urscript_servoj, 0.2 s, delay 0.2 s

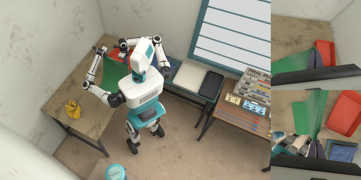R joints 100 23 -82 96 104 -103 45, 421 -73 1078, -5 -2 -100, 50 -86 -1, 5. L joints 74 23 -55 90 58 -85 -95, 620 48 1078, 50 -30 -81, 35 -78 51, 3. Torso joints 397. Base. Camera -698 445 2596, 46 -24 -85, -53 -85 -4
servoj([1.7513, 0.4093, -1.4324, 1.6802, 1.8098, -1.7902, 0.7824]) # right
rq_move(246) # right
servoj([1.2956, 0.3932, -0.9613, 1.5693, 1.0044, -1.4918, -1.6563]) # left
rq_move(249) # left
set_torso([0.397])
set_base([0.000, 0.000, 0.0000])

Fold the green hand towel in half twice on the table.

servoj([1.7355, 0.4395, -1.4355, 1.6976, 1.7940, -1.7863, 0.7309]) # right
rq_move(248) # right
servoj([1.2875, 0.3868, -0.9660, 1.5661, 0.9950, -1.5066, -1.6176]) # left
rq_move(255) # left
set_base([0.000, 0.000, -0.0004])
